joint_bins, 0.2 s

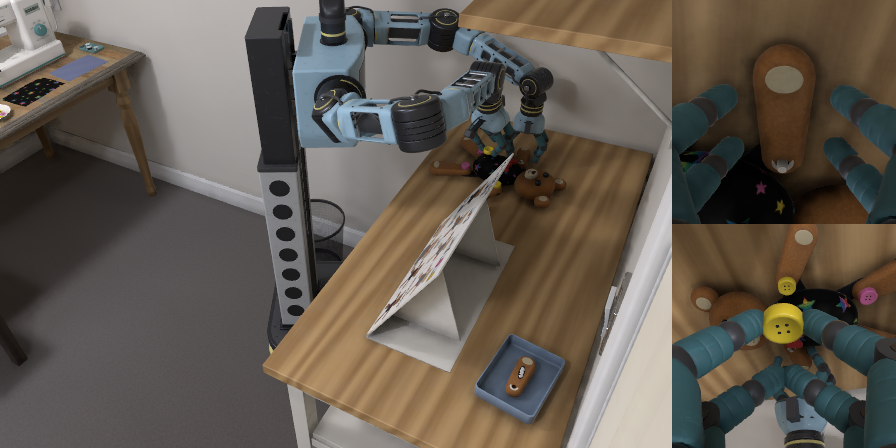R joints 125 51 -117 121 -76 63 106, 445 -129 187, 21 23 -95, -75 66 0, 17, tips 19 -17 130, 19 16 130, -19 6 127, -19 -6 126. L joints 88 9 -106 54 -81 75 27, 578 62 32, 0 -1 -100, 96 -30 0, 53, tips 19 35 131, 19 -35 131, -19 -34 131, -19 34 131. Torso joints 652. Base. Camera 163 -1412 1032, -7 76 -65, 100 5 -5

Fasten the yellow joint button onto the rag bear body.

128 128 128 128 128 128 128 5 128 128 128 128 128 127 128 128 128 128 128 128 133 130 130 132 130 133 129 122 128 128 128 128 128 128 128 128 128 128 128 128 128 128 128 128
